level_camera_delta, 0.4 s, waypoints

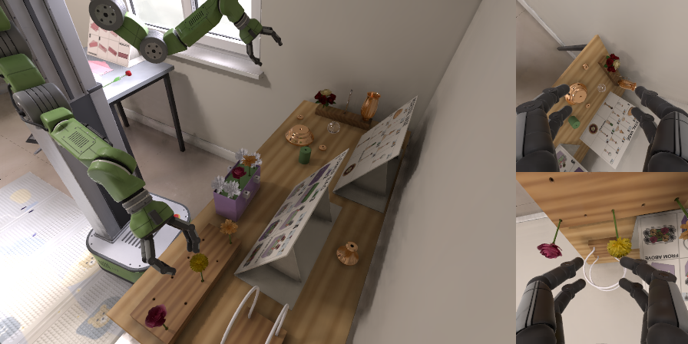R -171 596 317, 53 74 -43, 64 -1 77, 52, tips 19 -34 147, 18 34 147, -18 34 146, -18 -34 146. L 49 440 1164, 64 74 18, 71 -67 21, 95, tips 18 56 147, 18 -55 147, -18 -55 147, -18 55 147. Base. Camera 1535, 1 70 71, 100 -2 0

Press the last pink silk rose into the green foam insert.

R455516397498521501501t500500500m500500500r500500500 L500500500500500500501t500500500i500499500m500500500r500500500 B500500500
